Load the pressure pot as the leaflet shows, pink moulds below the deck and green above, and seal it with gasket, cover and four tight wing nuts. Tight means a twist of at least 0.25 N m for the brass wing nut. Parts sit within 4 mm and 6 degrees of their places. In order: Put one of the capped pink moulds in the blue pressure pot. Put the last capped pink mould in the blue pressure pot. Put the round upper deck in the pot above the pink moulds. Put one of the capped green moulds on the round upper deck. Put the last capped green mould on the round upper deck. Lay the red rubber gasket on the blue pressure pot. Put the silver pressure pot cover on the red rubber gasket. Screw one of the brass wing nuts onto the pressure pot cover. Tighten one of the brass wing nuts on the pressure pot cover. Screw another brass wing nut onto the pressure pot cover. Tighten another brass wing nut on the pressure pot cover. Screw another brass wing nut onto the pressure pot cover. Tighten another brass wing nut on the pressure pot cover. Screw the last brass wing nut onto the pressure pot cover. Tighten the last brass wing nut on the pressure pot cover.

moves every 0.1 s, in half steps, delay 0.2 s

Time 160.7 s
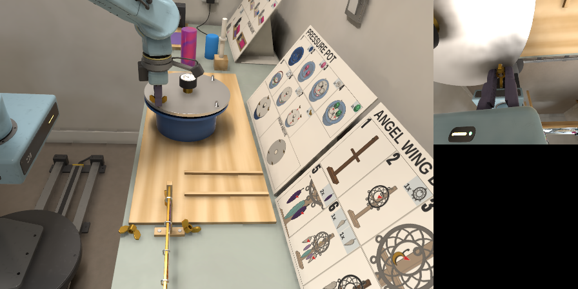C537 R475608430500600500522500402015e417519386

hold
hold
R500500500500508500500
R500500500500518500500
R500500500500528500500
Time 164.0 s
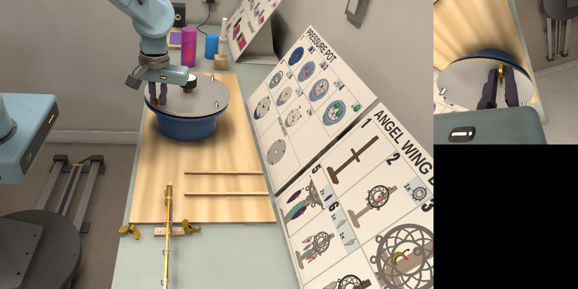C537 R473609432500600500401500516014e413509403

R500500500500538500500
R502498500500540500500
R502498500500540500500
R502498500500538500500
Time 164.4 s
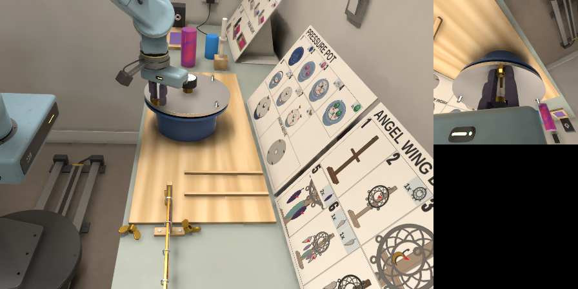C537 R473609432500600501408500540014e413508406

R502498500500538500500
R502498500500538500500
R502498500500538500500
R502498500500538500500
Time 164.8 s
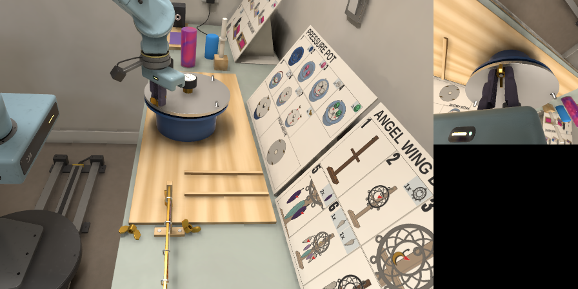C537 R473609433500600501426500567014e413508409

R502498500500540500500
R500498500500538500500
R500498498500538500500
R502500498500538502500
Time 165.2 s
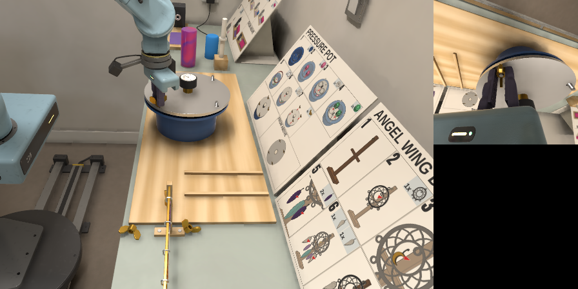C537 R474609433500600501445500584014e413507411

R502500498500538502500
R502500498500538500500
R502500498500538500500
R500498498500530500500
